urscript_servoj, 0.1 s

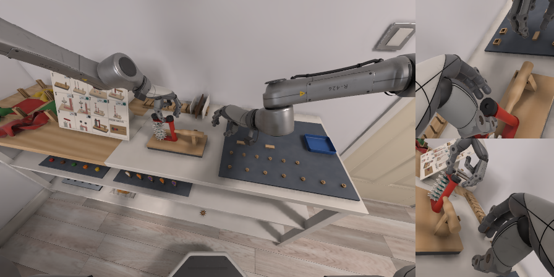R joints 94 64 -94 125 -151 32 -100, 577 -52 134, 31 28 -91, 66 62 42, 40, tips 14 23 134, 26 79 135, 7 79 136, -11 43 71. L joints 122 62 -142 106 -24 12 140, 618 154 161, 0 -1 -100, -68 73 0, 40, tips 14 -23 134, 25 -78 135, 6 -79 135, -11 -43 72. Torso joints 630. Base. Head 0 46. Camera 136 0 530, 70 0 -72, 0 -100 0
servoj([1.6485, 1.1209, -1.6368, 2.1744, -2.6375, 0.5624, -1.7382]) # right
rq_move(157) # right
set_thumb([0.014, 0.023, 0.134]) # right
set_index([0.026, 0.079, 0.135]) # right
set_middle([0.007, 0.079, 0.136]) # right
set_ring([-0.011, 0.043, 0.071]) # right
servoj([2.1360, 1.0756, -2.4756, 1.8463, -0.4234, 0.2142, 2.4381]) # left
rq_move(157) # left
set_thumb([0.014, -0.023, 0.134]) # left
set_index([0.025, -0.078, 0.135]) # left
set_middle([0.006, -0.079, 0.135]) # left
set_ring([-0.011, -0.043, 0.072]) # left
set_torso([0.630])
set_base([0.000, 0.000, 0.0000])
set_head([0.0024, 0.7970])

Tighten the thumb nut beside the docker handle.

set_thumb([0.014, 0.022, 0.134]) # right
servoj([2.1355, 1.0749, -2.4753, 1.8456, -0.4252, 0.2145, 2.4356]) # left
set_thumb([0.014, -0.022, 0.134]) # left
set_base([0.000, 0.000, 0.0001])
set_head([0.0035, 0.7967])
